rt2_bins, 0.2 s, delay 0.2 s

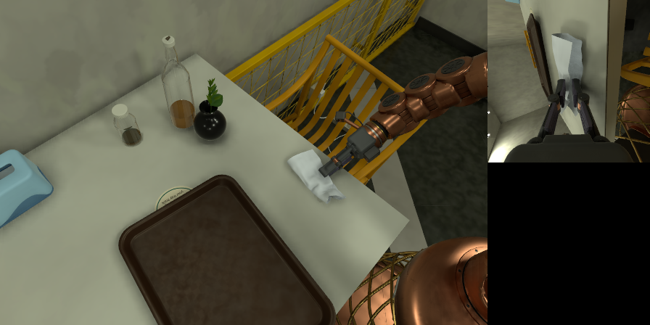R 467 4 23, 18 86 -47, -10 -46 -88, 12. Camera 349 450 718, 35 -38 -86, -70 -71 4

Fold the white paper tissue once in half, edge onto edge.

0 128 126 128 128 128 128 224
